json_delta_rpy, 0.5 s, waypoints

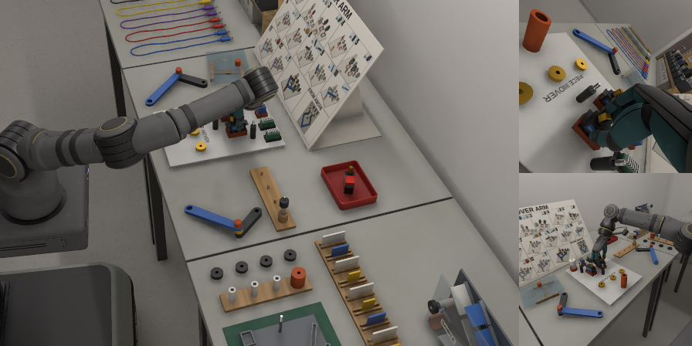R 543 90 40, 0 0 -100, -21 98 0, 14, tips 12 23 104, 17 50 105, 3 50 104. Camera 353 -1159 1134, 14 69 -71, 99 -16 4

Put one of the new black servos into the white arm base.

{"arm": {"position": {"x": 3.2, "y": -0.4, "z": -0.7}, "grip": 0.01, "thumb": {"thumb_x": 0.9, "thumb_y": 23.1, "thumb_z": -8.2}, "index": {"index_x": 0.0, "index_y": -11.1, "index_z": -4.1}, "middle": {"middle_x": 0.8, "middle_y": -10.0, "middle_z": -4.7}}}
